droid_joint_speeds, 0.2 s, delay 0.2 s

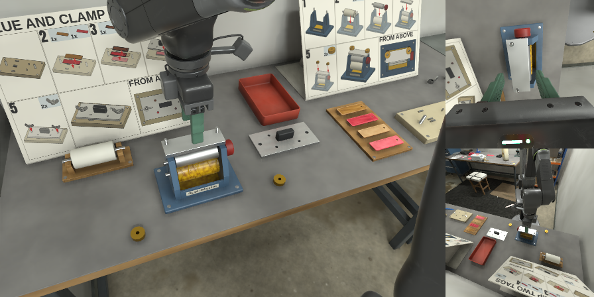R joints 0 33 85 1 61 -68, 554 -54 157, 0 0 -100, -93 37 0, 56. Torso joints 482. Base. Camera 210 187 535, 50 -47 -72, -66 -75 2

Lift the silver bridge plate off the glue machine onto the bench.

[0.00, 0.02, 0.00, 0.00, 0.00, 0.00, 0.49, 0.000, 0.000, 0.000, 0.00]
